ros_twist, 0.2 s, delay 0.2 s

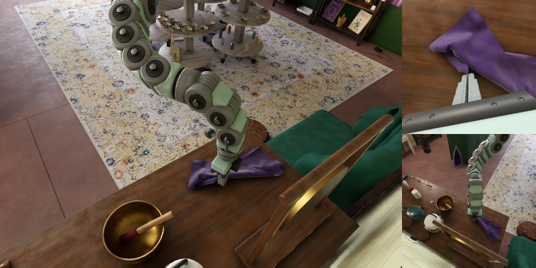R 549 45 49, 1 0 -100, -36 93 0, 2. Base. Camera 854 -314 775, -52 43 -74, 59 80 5

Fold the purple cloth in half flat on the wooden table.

twist: {linear: {x: 0.022, y: -0.065, z: 0.085}, angular: {x: 0.00, y: -0.04, z: -0.30}}
gripper: {position: 0.000}
cmd_vel: {linear: {x: 0.000, y: 0.000}, angular: {z: 0.00}}
